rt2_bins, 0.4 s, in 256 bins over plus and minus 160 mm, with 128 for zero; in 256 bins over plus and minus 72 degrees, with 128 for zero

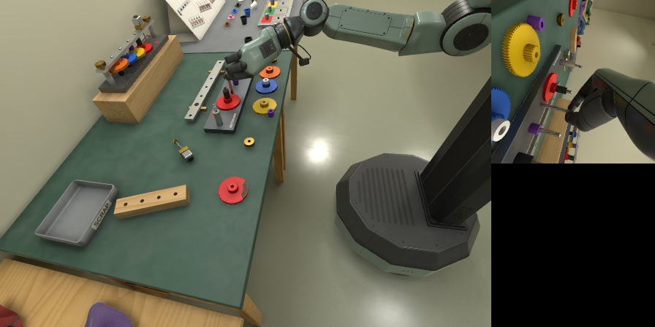R 687 44 914, 88 -20 -43, 27 96 10, 0, tips 20 46 148, 22 67 150, 8 55 76, -14 51 67. Base. Camera 450 665 1310, 24 -58 -78, -97 -20 -15

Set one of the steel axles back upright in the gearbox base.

0 129 128 126 128 128 128 255 127 127 129 128 128 128 128 128 128 128 128 128 128 128 128
